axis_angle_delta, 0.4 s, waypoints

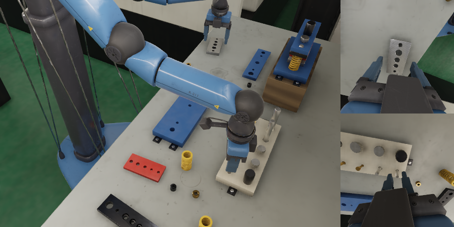R 633 -227 74, 0 0 -100, 26 -97 0, 26. L 390 387 44, 0 0 -100, -99 -14 0, 78. Base. Camera 672 -742 789, -28 63 -73, 91 41 0

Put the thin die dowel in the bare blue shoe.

right position: -0.1 -0.1 -1.6; rotation: 0.10 -0.99 -0.13 0.1
left position: 0.0 0.0 0.0
base: 0.0 0.0 0.0
